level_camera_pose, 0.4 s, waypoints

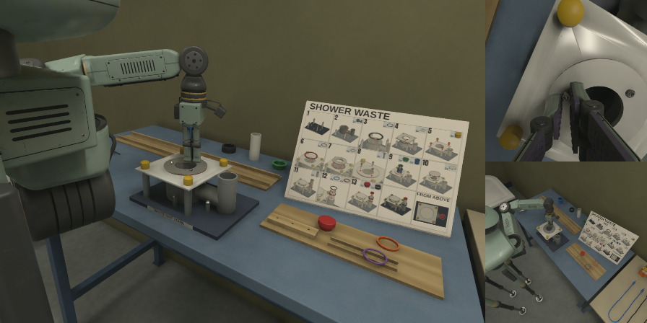R -116 283 730, 0 100 0, -8 0 -100, 8. Base. Camera 1252, 3 37 93, 100 -7 0
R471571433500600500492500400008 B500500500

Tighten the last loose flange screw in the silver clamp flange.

R472571434500600500412500452000
